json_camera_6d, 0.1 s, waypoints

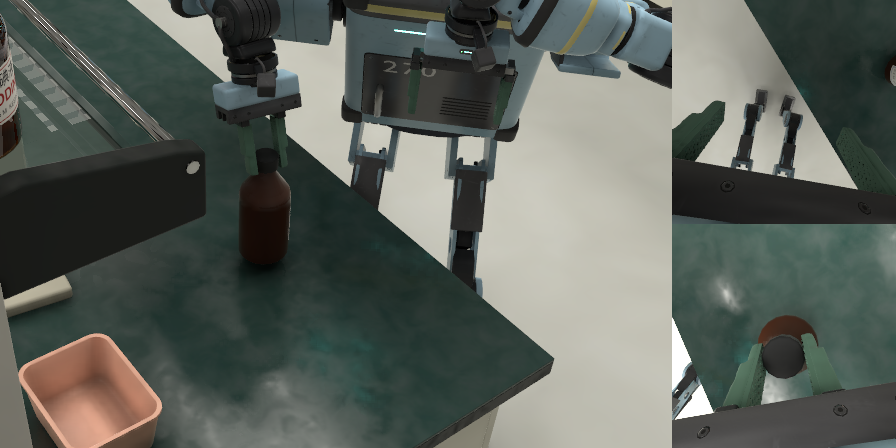R -99 -88 1452, 10 92 39, -87 27 -41, 35. L 168 -163 1441, -7 76 65, -99 -13 4, 110. Camera 1067, 7 -76 -65
{"right": {"position": [-0.099, -0.088, 1.452], "rotation": [0.479, 0.297, -0.826, -0.872, 0.270, -0.408], "gripper": 0.035}, "left": {"position": [0.168, -0.163, 1.441], "rotation": [-0.117, 0.638, -0.761, -0.991, -0.129, 0.043], "gripper": 0.110}}

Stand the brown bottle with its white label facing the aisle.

{"right": {"position": [-0.057, -0.081, 1.444], "rotation": [0.480, 0.295, -0.826, -0.871, 0.270, -0.410], "gripper": 0.001}, "left": {"position": [0.169, -0.163, 1.442], "rotation": [-0.117, 0.638, -0.761, -0.991, -0.130, 0.043], "gripper": 0.110}}
